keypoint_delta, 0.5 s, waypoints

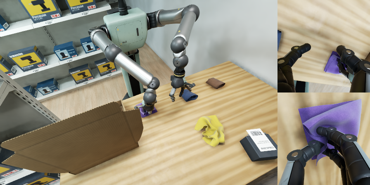R -28 770 508, -11 96 27, -34 -29 89, 0, tips 0 -5 145, 23 -4 144, 0 12 149, -23 -1 144. L 165 623 491, -2 97 -24, -77 -17 -62, 49, tips 0 34 145, 23 -103 129, 0 -33 147, -23 -103 129. Base. Camera 805, -9 74 66, 99 12 0

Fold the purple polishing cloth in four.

R503506494498498505498498505t500510494i500500500m500486495r500500500 L500500500497499498504501503t500500500i500499500m500500500r500501500 B500500500
